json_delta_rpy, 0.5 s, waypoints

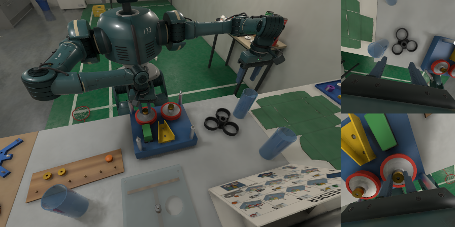R 310 -25 130, 0 0 -100, -27 -96 0, 29. L 416 412 292, 0 0 -100, -7 -100 0, 60. Base. Camera 827 -76 693, -62 22 -76, 32 95 1

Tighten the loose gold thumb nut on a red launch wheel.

{"right": {"position": {"x": 0.3, "y": 1.2, "z": -0.1}, "rotation": {"roll": 0.3, "pitch": 0.1, "yaw": -61.4}, "grip": 0.20}, "left": {"position": {"x": 0.3, "y": 0.0, "z": -0.4}}}
